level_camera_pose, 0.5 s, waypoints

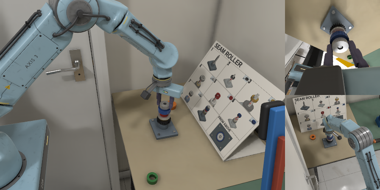R 68 535 677, 0 100 0, 89 0 -45, 37. Base. Camera 668, 0 60 80, 100 0 0
R517634419500600500589500455037 B500500500

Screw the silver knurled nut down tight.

R518633421500600500566499425000
